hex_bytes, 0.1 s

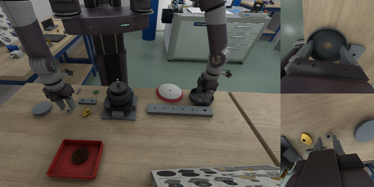R -330 460 399, 0 100 0, -100 0 5, 37. L 335 473 495, 0 100 0, -4 0 -100, 88. Base. Camera 499, 1 68 73, 100 -2 0

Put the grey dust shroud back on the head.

8008008008008008009BE800800800800800800000800800800
